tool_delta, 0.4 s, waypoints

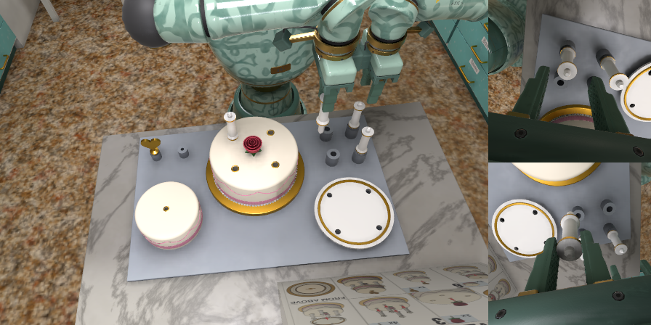R 121 530 471, 1 100 0, -8 0 100, 25. L 236 611 565, 0 100 0, 8 0 -100, 44. Base. Camera 784, -5 84 53, 100 6 0

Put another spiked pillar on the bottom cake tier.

R624473483499501500491 L489498510500500500500 B500500500
